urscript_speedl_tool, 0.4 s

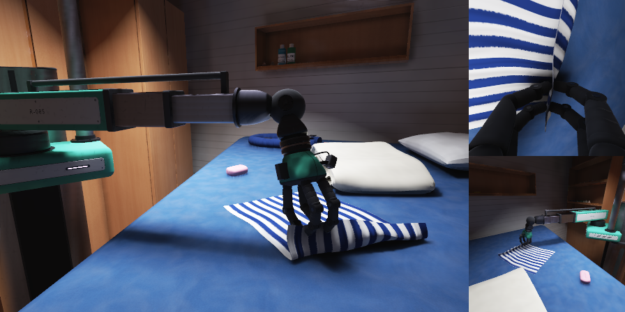R 146 254 501, 16 93 -33, 40 -37 -84, 1, tips 18 0 142, 18 17 142, -18 9 140, -18 -8 139. Camera 298, -1 21 98, 100 2 0

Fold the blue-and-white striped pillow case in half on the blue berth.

speedl(in_tool([0.000, -0.043, -0.026, -0.08, 0.00, 0.00]), a=5)
rq_move(254)
set_thumb([0.000, 0.000, 0.000])
set_index([0.000, 0.000, 0.000])
set_middle([0.000, 0.000, 0.000])
set_ring([0.000, 0.000, 0.000])
